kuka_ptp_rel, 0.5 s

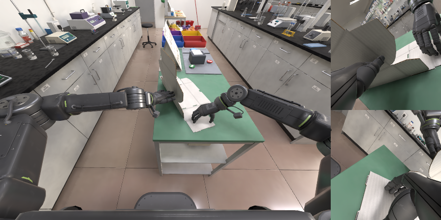R joints 72 61 -81 104 110 -61 -55, 463 -190 814, 1 2 -100, 3 100 2, 71, tips 13 -2 104, 18 81 105, 3 81 105, -11 81 102, -23 81 90. L joints 84 39 -93 118 41 -49 57, 514 6 869, 21 -17 -96, -75 60 -27, 23, tips 46 -87 63, 22 -117 86, 4 -128 88, -14 -119 85, -33 -103 71. Torso joints 604. Base. Head 0 48. Camera 130 0 1272, 67 0 -74, 0 -100 0

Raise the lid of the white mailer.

R: GRIP(69.0)
R: SET_thumb({thumb_x -0.5, thumb_y 1.1, thumb_z 0.6})
L: PTP_REL {A1 -0.03, A2 0.36, A3 -0.18, A4 0.13, A5 -0.25, A6 0.73, A7 -0.56}
L: GRIP(24.3)
L: SET_index({index_x -0.1, index_y -1.8, index_z -2.8})
L: SET_ring({ring_x 0.1, ring_y 1.5, ring_z 1.5})
